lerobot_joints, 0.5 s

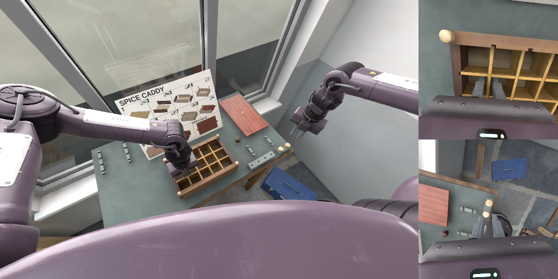R joints 105 74 -124 95 -70 3 -20, 434 -441 150, 0 0 -100, -77 -64 0, 17. L joints 87 18 -122 104 -58 -11 14, 369 55 54, 0 0 -100, 34 -94 0, 17. Torso joints 836. Base. Camera 124 -13 712, 52 -8 -85, -15 -99 0
{"right_j1.pos": 105.0, "right_j2.pos": 73.8, "right_j3.pos": -123.8, "right_j4.pos": 95.0, "right_j5.pos": -70.3, "right_j6.pos": 2.6, "right_j7.pos": -19.6, "right_grip.pos": 16, "left_j1.pos": 86.9, "left_j2.pos": 17.6, "left_j3.pos": -122.2, "left_j4.pos": 103.8, "left_j5.pos": -58.1, "left_j6.pos": -10.9, "left_j7.pos": 13.9, "left_grip.pos": 16, "t1.pos": 835.7, "forward.pos": 0.0, "left.pos": 0.0, "turn_left.pos": 0.0}

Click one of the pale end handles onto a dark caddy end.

{"right_j1.pos": 97.2, "right_j2.pos": 76.8, "right_j3.pos": -122.0, "right_j4.pos": 104.7, "right_j5.pos": -61.3, "right_j6.pos": -20.3, "right_j7.pos": -14.4, "right_grip.pos": 29, "left_j1.pos": 94.1, "left_j2.pos": 19.9, "left_j3.pos": -119.6, "left_j4.pos": 110.7, "left_j5.pos": -62.1, "left_j6.pos": -6.4, "left_j7.pos": 17.1, "left_grip.pos": 16, "t1.pos": 835.4, "forward.pos": 0.0, "left.pos": 0.0, "turn_left.pos": 0.0}
